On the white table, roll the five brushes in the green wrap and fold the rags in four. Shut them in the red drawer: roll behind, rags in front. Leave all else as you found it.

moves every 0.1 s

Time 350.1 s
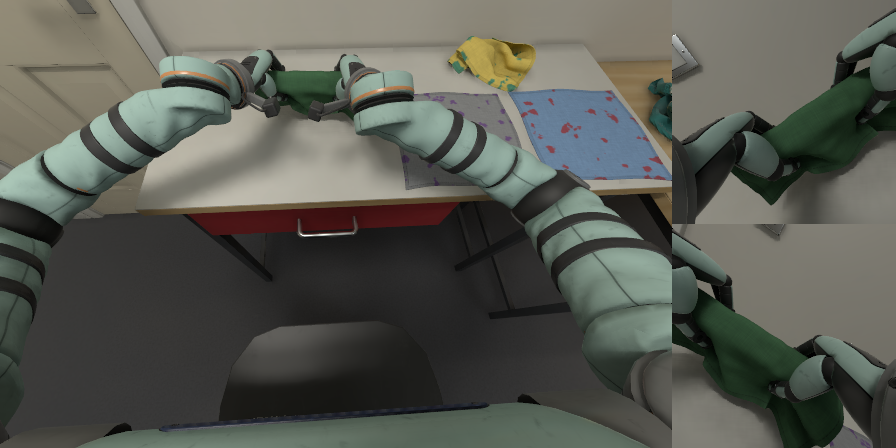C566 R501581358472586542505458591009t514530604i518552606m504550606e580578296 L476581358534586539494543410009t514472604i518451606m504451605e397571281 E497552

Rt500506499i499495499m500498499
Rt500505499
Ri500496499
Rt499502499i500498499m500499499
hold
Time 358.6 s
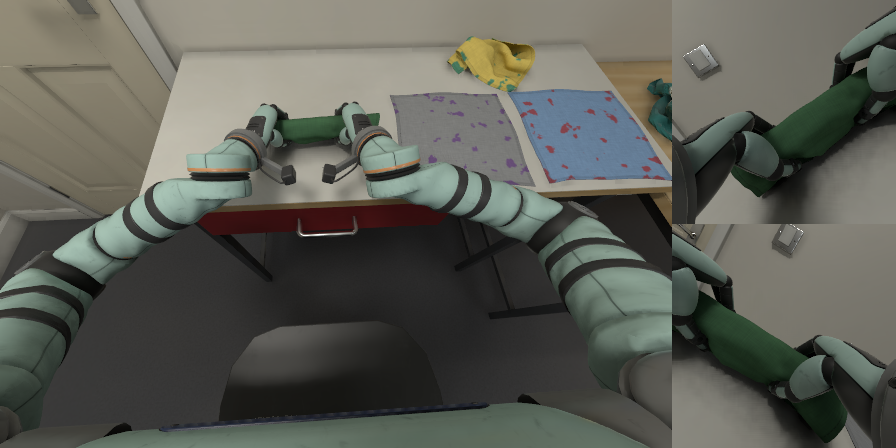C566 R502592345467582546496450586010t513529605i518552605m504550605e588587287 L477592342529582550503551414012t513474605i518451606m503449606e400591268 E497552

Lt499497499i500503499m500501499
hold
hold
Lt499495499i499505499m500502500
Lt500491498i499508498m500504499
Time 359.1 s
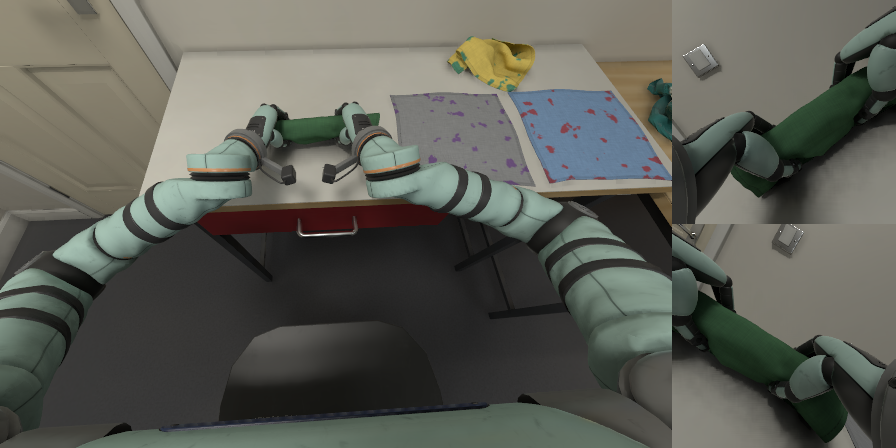C566 R502592345467582546496450586010t513529605i518552605m504550605e588587287 L477592342529582550503551414013t513475605i518450606m503449605e400591268 E497552

Lt500489497i499509497
Lt500490497
Lt500492498i500507498
hold
hold
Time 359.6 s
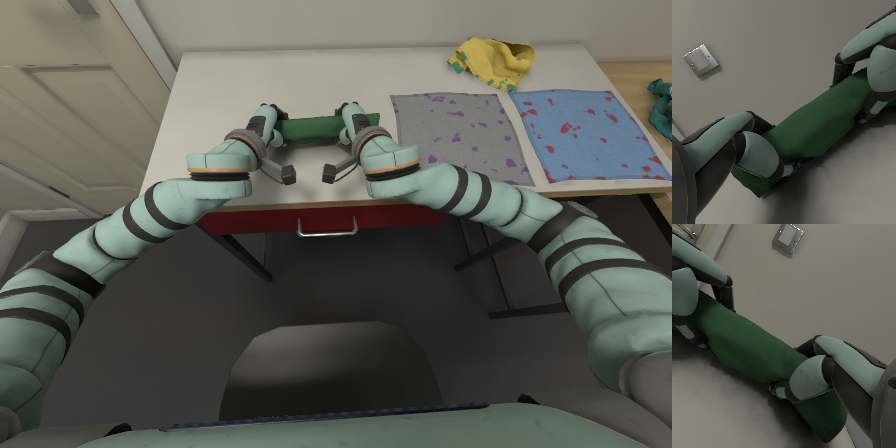C566 R502592345467582546496450586010t513529605i517552605m504550605e588587287 L477592342529582550503551414011t514473604i518451606m503449606e400591268 E497552

hold
L501499499t499494499m501503499
Lt499495499i499506498
hold
Lt499495499i499505498m500502499
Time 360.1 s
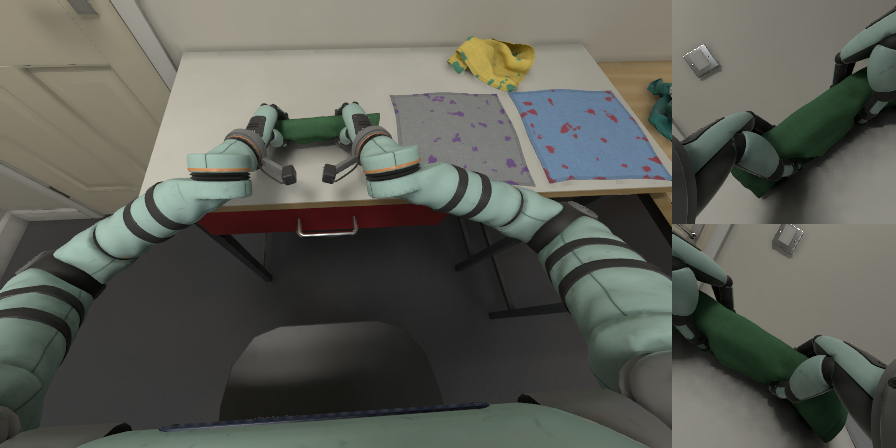C566 R502592345467582546496450586010t513529605i517552605m504550605e588587287 L477592342529582550504551414012t514474605i518451606m504449606e400591268 E497552

hold
R500499500499500500500 L500500500499500500500
R500499501496500500500t500503499i500497499m500499500 L500499501496500500500t500496499i500503499m500501499
R500498502494500500500t500499500i500499500m500501500 L500499503494500500500t499499500i500499500m500499500
R500498503493500500500t500494500i500504500m500506500 L500499504493500500500t499503500i500494500m500495500
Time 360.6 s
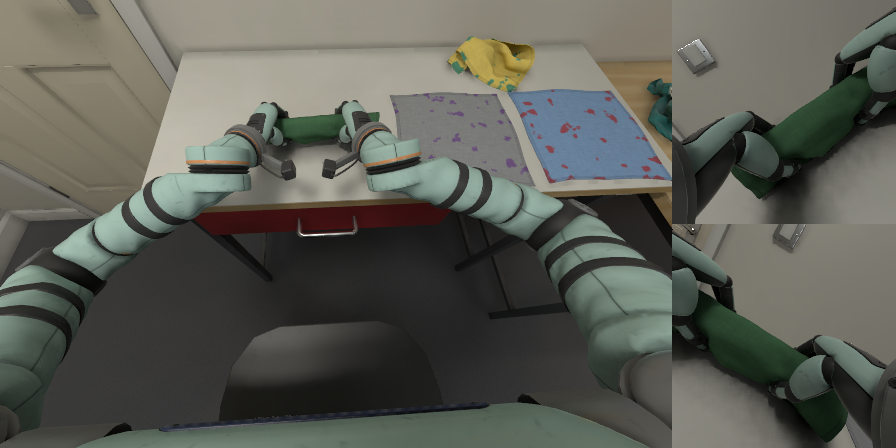C566 R502592345467585542496455589010t513528605i518552605m504551605e587586288 L477592342529584546504547412013t513474605i518450606m503448605e401590270 E497552

R500499502493500499500t500497500i500501500m499503500 L500499503492500500500t499500500i500497499m500498500
R500498502492500499500t499492500i500506500m499507500 L500498502492500500500t499506500i500492499m500493500
R500498502492500500500t499496500i500502500m500501500e498491507 L500498502493500500500t499503500i500498500m500499500
R500498502494500500500t499490499i500507499m500506500 L500498502494500500500t499509499i500494500m500494500
R500498503495500500500t500494499i500501500m500501500 L500498502494500500500t499506500i500499500m500499500
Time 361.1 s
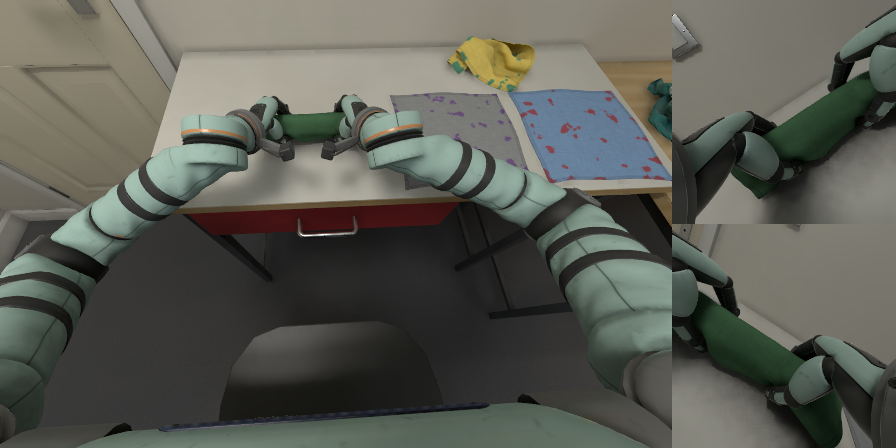C566 R502593346468590530496467594023t513521604i518558605m503557605e586582291 L477592344529589534504534406023t513478604i518443606m503443605e402587273 E497552

R500499504494500500500t500489499i500505500m500507500 L500498503494500500500t500511499i500494500m500494500
R500498504494500500500t500492500i500502500m500503500 L500498503495500500500t500508500i500498500m500498500
R500498503495500500500t500488500i500507500m500508500 L499498504495500499500t500512499i500493500m500493500
R499498503495500500500t500492500i500503500m500503500 L499498504495500499500t500508500i500497500m500497500
R499498503495500500500t500488500i500508500m500508500 L500498504495500500500t500512500i500492500m500493500
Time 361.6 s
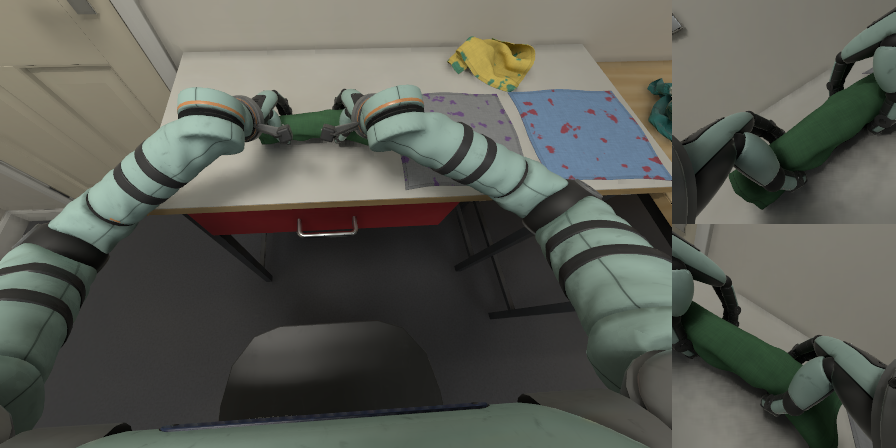C566 R501593349468593520496478597043t513510604i518565605m503565605e584580293 L477592346530592524504524403042t513490604i518436605m503435606e403585277 E497552

R500498503495500500500t500492500i500504500m500504500 L500498503495500500500t500508500i500496500m500496500
R501498503495500500500t500490500i500508500m500508500 L499498503495500500500t500511499i500491500m500491500
R501498502495500499500t500495500i500504500m500504500 L499498503495500500500t500506500i500496500m500496500
R501498501496500499500t500496500i500508500m500509500 L500498502496500500500i500492500m500492500
R500498500497500500500t500502501i500505500m500505500 L500498500497500500500t500498501i500495500m500495500
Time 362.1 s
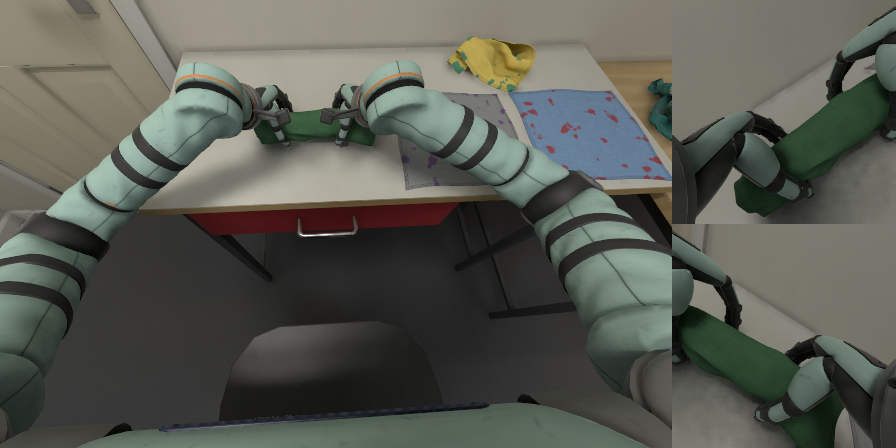C566 R502593350469594511496487599062t513499604i518573606m503574606e583577295 L476592348530594515504515401062t513502604i518427606m503427606e405582279 E497552

R499498499498500500500t500497501i500509500m500509500 L500498499498500500500t500502501i500491500m500491500
R499498499498500500500t500500501i500504500m500503500 L500498498498500500500t500499501i500496500m500496500
R500498500498500500500t500494500i500507500m500507500 L500498498498500500500t500505500i500493499m500492499
R501498500498500500500t500493499i500507499m500508500 L501498499498500500500t500507499i500492499m500491500
Ri500507499 Lm500492500
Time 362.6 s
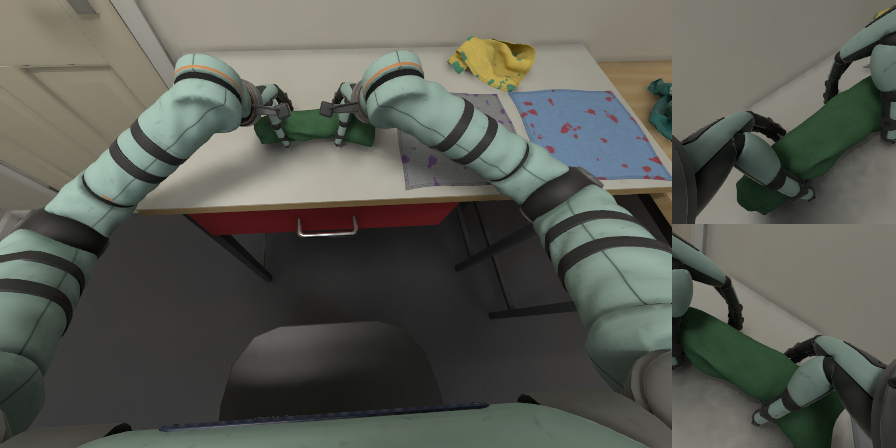C566 R501593350469595507496491600078t513494605i518585605m503584606e582576296 L476592347530595511504511401078t513506604i518415605m503416605e405581281 E497552

hold
hold
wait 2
L500499499
R500498499 L500498499
R500494499 L500494500499500500500
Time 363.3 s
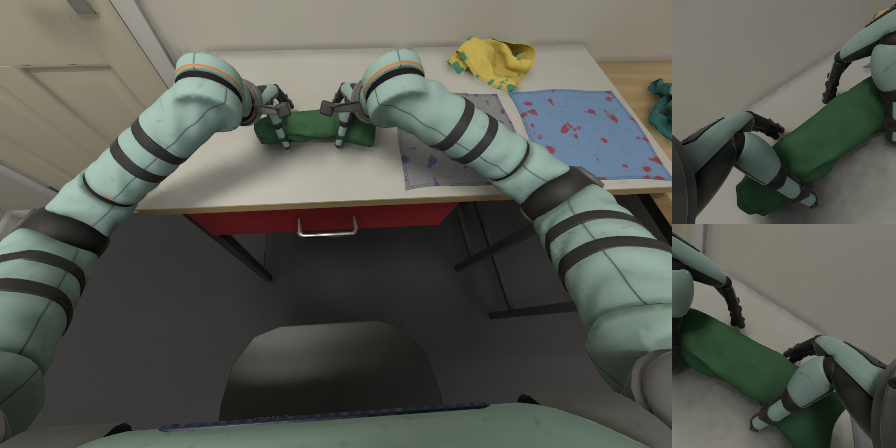C566 R501593350469595507496492600080t513491604i518588605m503588606e582576296 L476592347530595511504510401081t512510603i518412605m503411606e405581281 E497552

R500489499499500500500 L500490500498500500500
R500488499498500500500 L500488500
R501488498498500500500 L500488499499500500500
R501488498 L500487498498500500500
R500487498499500500500 L500486497
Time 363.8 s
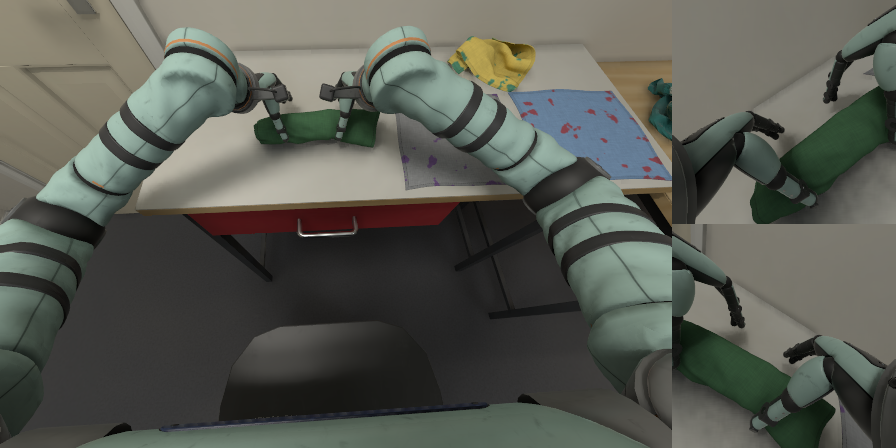C566 R502587350469595504496494600080t513491604i518587605m503588606e582573298 L476587347530595508504507400081t512510603i518412605m503411606e406577283 E497552

R500483498497500500500 L499483496498500500500
R500479498496500500500 L499478496497500500500
R501477497497500500500 L501476496496500500500
R501477496497500500500 L502477497497500500500
R501485496 L501485498498500500500
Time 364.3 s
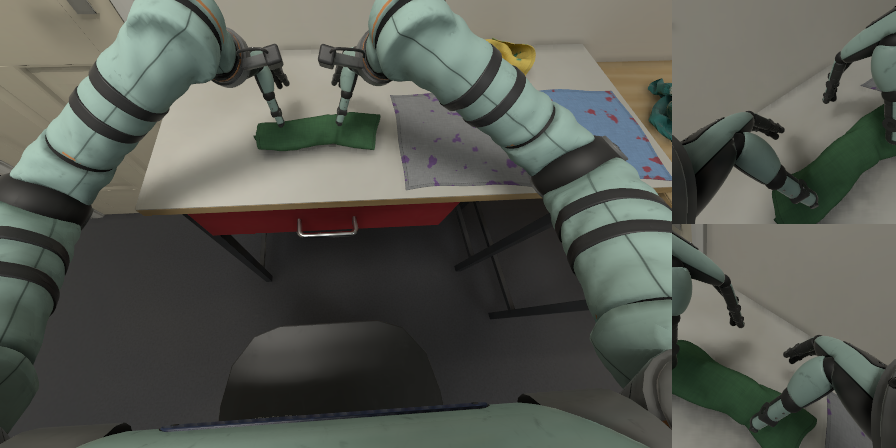C566 R502577349469595499496500600080t513491604i518587605m503588606e581565301 L477576346530595503504502400081t512509603i518412605m503411606e406569287 E497552

R500494498
hold
hold
hold
B500495500
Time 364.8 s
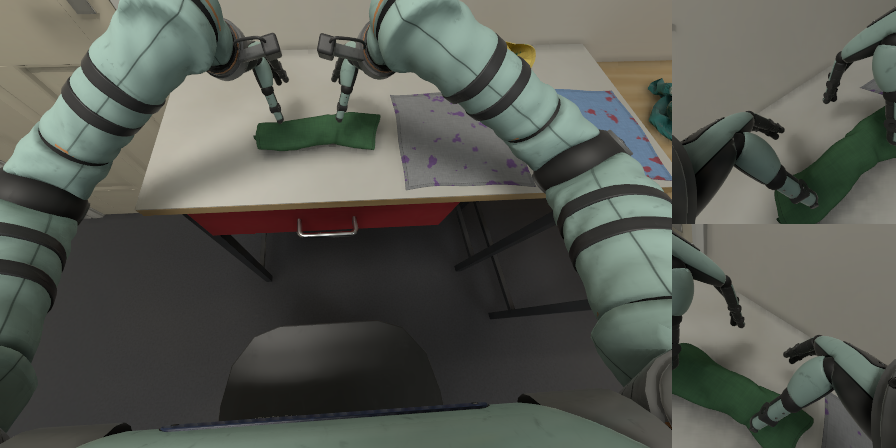C566 R502576349469595498496500600080t513491604i518587605m503588606e581564301 L477575346531595502504501400081t512509603i518412605m503411606e406568288 E497552

B499485500
B499475500
B499466500
B499457501
B499449501
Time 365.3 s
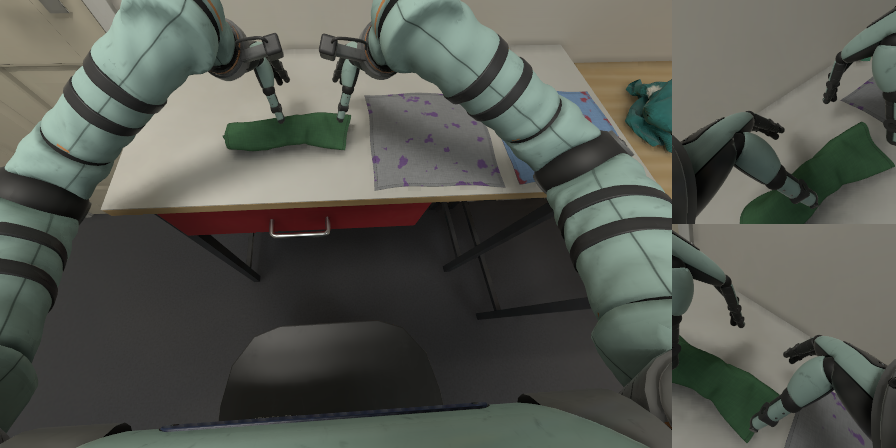C566 R502576349469595498496500600080t513491604i518587605m503588606e579565301 L477575346531595502504501400081t512509603i518412605m503411606e404568288 E497552

B499443500
B498439500
B498435501
B499433501
B499433500
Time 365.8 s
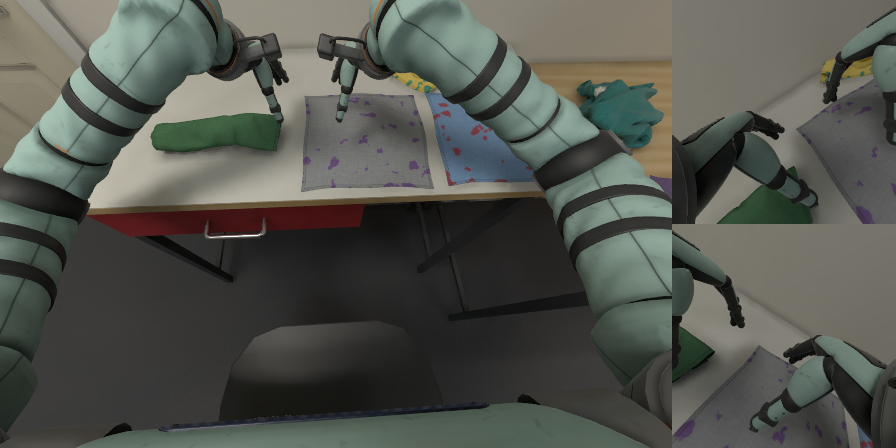C566 R502576349469595499496500600080t513491604i518587605m503588606e577564301 L476575346530595502504501400081t512509603i518412605m503411606e402568288 E497552

B498435500
B498438501
B499444501
B499450500
B499457500
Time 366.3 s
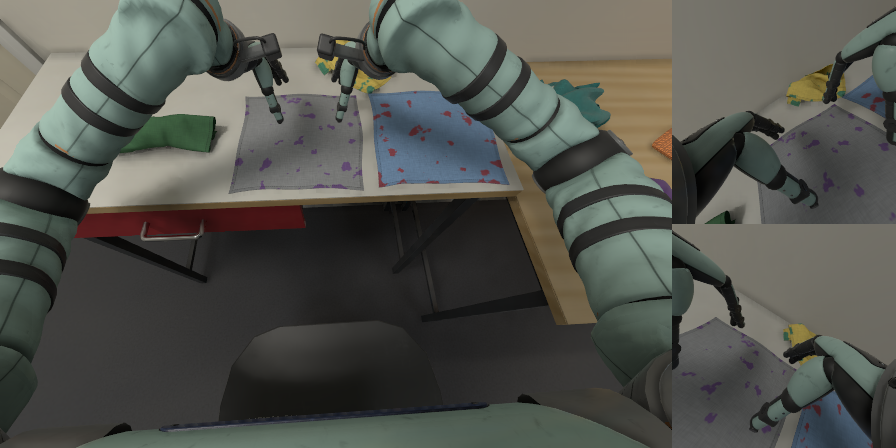C566 R501576349468595498496500600080t513491604i518587605m503588606e577564301 L476575346530595502504501400081t512509603i518412605m503411606e402568288 E497552

B499466500
B499476500
B499486500
hold
hold
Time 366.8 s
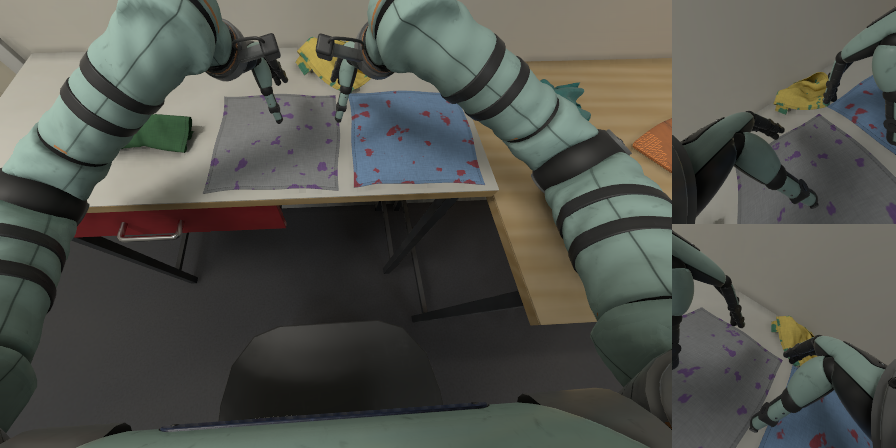C566 R501576349468595498496500600080t513491604i518587605m503588606e580564301 L476575346530595502504501400081t512509603i518412605m503411606e405568288 E497552

hold
hold
hold
hold
hold
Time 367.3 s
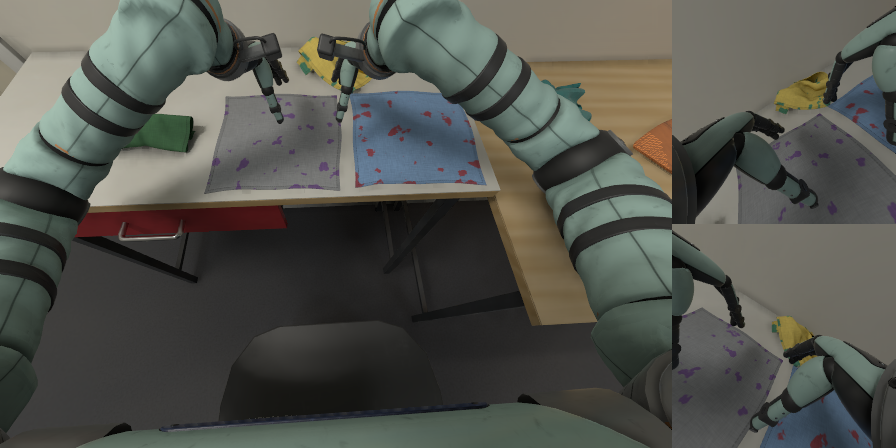C566 R502576349469595498496500600080t513491604i518587605m503588606e581564301 L476575346530595502504501400081t512509603i518412605m503411606e405568288 E497552

hold
R496504497501500496500t500504501i500497501m500497500 L486504497500500504500t500496501i500504501m500504500
R493510495501500491500t500507502i500498501m501500500 L473510495500500509500t500493501i500505501
R492512493501501490500t500513503i500494502m500498500 L468513494500500510500t500492501i500505501m500504500
R491511493501501490500t500505500i500497500m500497500 L467512494501500510500t500494500i500506500m500506500
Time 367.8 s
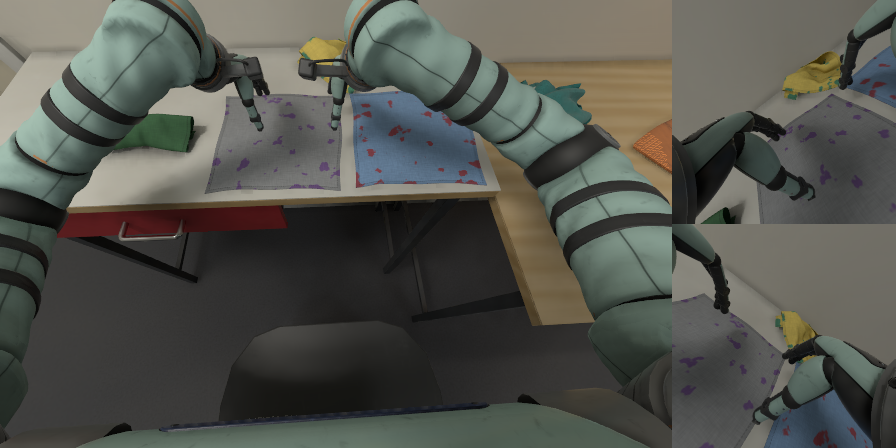C566 R499581347480598500497499600073t513499606i518583606m503587606e577564302 L465580344519598502504502400074t513502605i518417606m503415606e400568284 E497552

R491511493501500490500t500505499i500493499m500491499 L466512493500500511500t500495500i500504500m500510500
R491511493501500490500t500505499i500493499m500489500 L467513492500501511500t500494500i500505500m500506500
R493512494501501489500t500507499i500491499m500489500 L468513493500501511500t500495500i500509500m500508500
R493512495501501490500t500502500i500499500m500499500 L470512495500500510500t500495500i500503500
R496511496501500494500t500509500i500495501m500497500 L482510497500500506500t500495500i500503500m500505500
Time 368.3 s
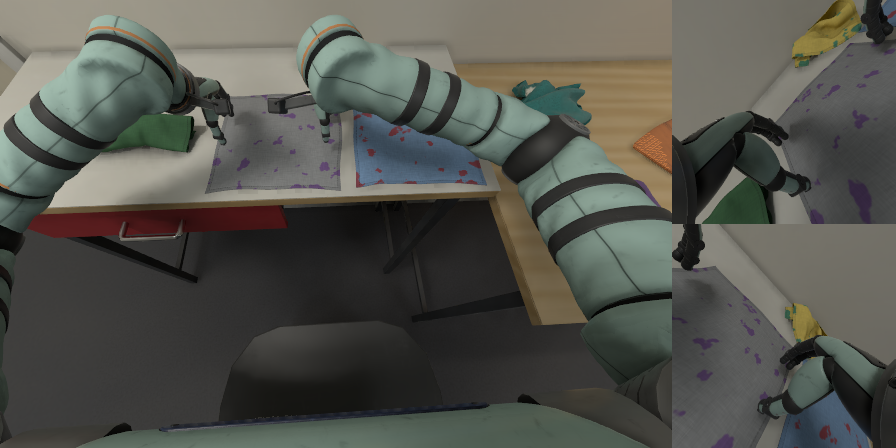C566 R496588344499600502497498600056t513506605i518574605m503575605e569562305 L447588341500600503503503400056t513495605i518426606m503427606e390568275 E497552

R500510498t500502500i500497500m500496500 L496508498i500502500m500503500e501509497
R502510499t500505500i500495500m500497500 L502507499
R502509499t500499500i500501500 L503507499
R501505498i500501500m500499500 L502505498t500497500i500500499m500502500
R500502498 L502503498t500492500i500503500m500503500
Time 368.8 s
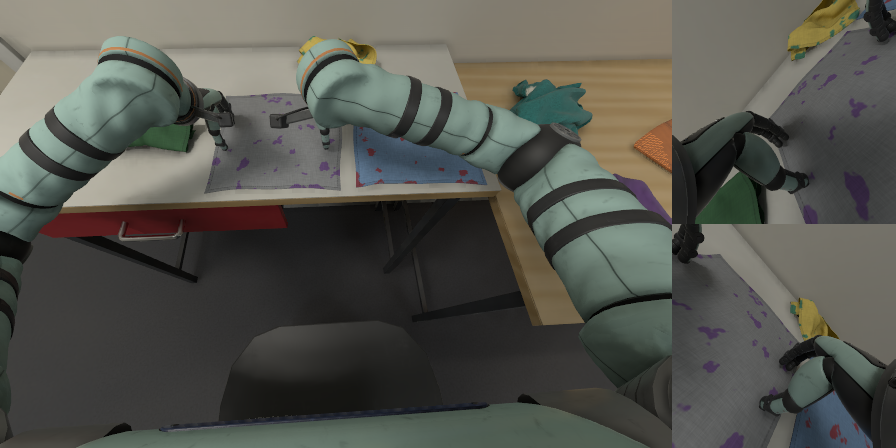C566 R496593344500600502497498600050t513509605i518571606m503572605e568565304 L447592341500600503502503400049t513491605i518429605m503430606e390571274 E497552

R500502498i500499500m500498500 L502502498t500499500i500499500m500501500
R501503499 L502503499t500502500i500501500m500499500
R501502500 L501503500
R501502499 L501502500
Lt500502500
